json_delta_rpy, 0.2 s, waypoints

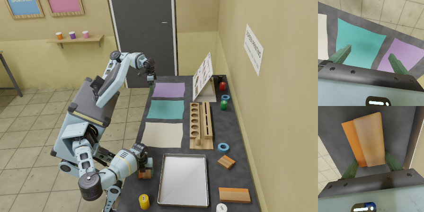R 409 -318 15, 0 0 -100, 100 2 0, 75. L 423 402 175, 0 0 -100, 0 100 0, 110. Base. Camera 619 -1171 1112, -8 81 -58, 100 4 -9

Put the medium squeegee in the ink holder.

{"right": {"position": {"x": 0.0, "y": 0.0, "z": 20.0}, "rotation": {"roll": -0.1, "pitch": 0.3, "yaw": -0.7}, "grip": 0.59}}
